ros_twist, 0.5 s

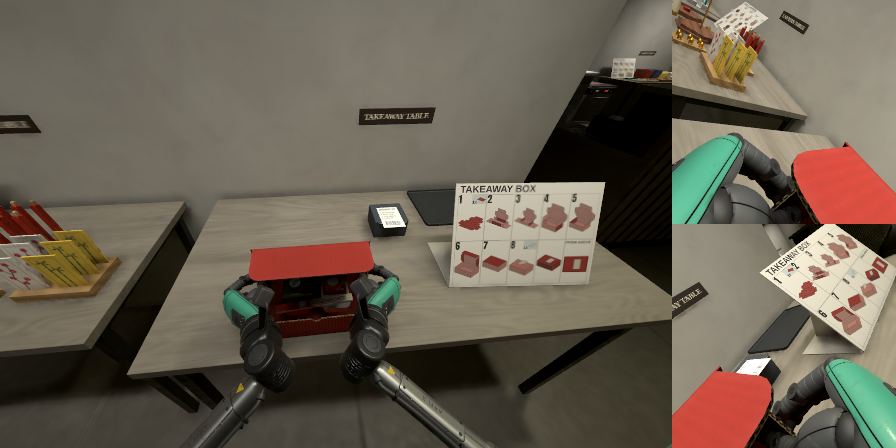R 475 -114 929, 90 25 -35, 26 -97 0, 0, tips 16 38 124, 23 52 125, 7 51 125, -10 43 56, -22 41 51. L 471 135 929, 92 -21 -34, -22 -97 -1, 0, tips 16 -40 124, 23 -54 126, 8 -53 125, -10 -43 56, -22 -42 51. Base. Head -5 35. Camera 117 -7 1366, 77 -7 -63, -9 -100 1

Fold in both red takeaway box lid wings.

right_twist: {linear: {x: -0.011, y: -0.001, z: -0.018}, angular: {x: 0.01, y: -0.05, z: -0.01}}
right_gripper: {position: 0.000}
right_thumb: {thumb_x: 0.000, thumb_y: 0.000, thumb_z: 0.000}
right_index: {index_x: 0.000, index_y: 0.000, index_z: 0.000}
right_middle: {middle_x: 0.000, middle_y: 0.000, middle_z: 0.000}
right_ring: {ring_x: 0.000, ring_y: 0.000, ring_z: 0.000}
right_little: {little_x: 0.000, little_y: 0.000, little_z: 0.000}
left_twist: {linear: {x: -0.012, y: 0.000, z: -0.019}, angular: {x: -0.02, y: -0.06, z: 0.00}}
left_gripper: {position: 0.000}
left_thumb: {thumb_x: 0.000, thumb_y: 0.000, thumb_z: 0.000}
left_index: {index_x: 0.000, index_y: 0.000, index_z: 0.000}
left_middle: {middle_x: 0.000, middle_y: 0.000, middle_z: 0.000}
left_ring: {ring_x: 0.000, ring_y: 0.000, ring_z: 0.000}
left_little: {little_x: 0.000, little_y: 0.000, little_z: 0.000}
cmd_vel: {linear: {x: 0.000, y: 0.000}, angular: {z: 0.000}}
head: {pan: 0.00, tilt: 0.00}
